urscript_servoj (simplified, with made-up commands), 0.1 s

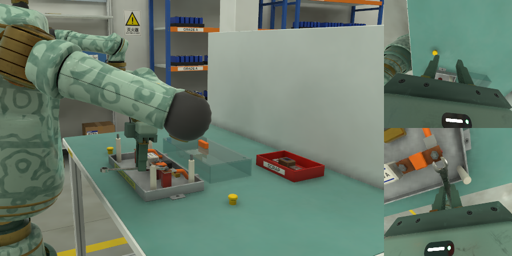R joints 76 36 -82 129 118 -121 -42, 335 -120 77, -9 -2 -100, -9 -100 3, 13. L joints 121 71 -112 123 127 -103 -8, 407 324 171, 0 0 -100, 100 0 0, 42. Torso joints 286. Base. Camera 25 -1007 392, 45 87 -22, 89 -46 0
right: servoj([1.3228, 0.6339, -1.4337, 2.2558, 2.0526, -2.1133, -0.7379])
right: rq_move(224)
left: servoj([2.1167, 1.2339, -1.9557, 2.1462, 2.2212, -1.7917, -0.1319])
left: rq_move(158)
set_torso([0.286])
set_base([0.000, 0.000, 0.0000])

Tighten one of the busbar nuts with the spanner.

right: servoj([1.3016, 0.6353, -1.4340, 2.2463, 2.0260, -2.1079, -0.7528])
right: rq_move(255)
set_base([0.000, 0.000, 0.0003])
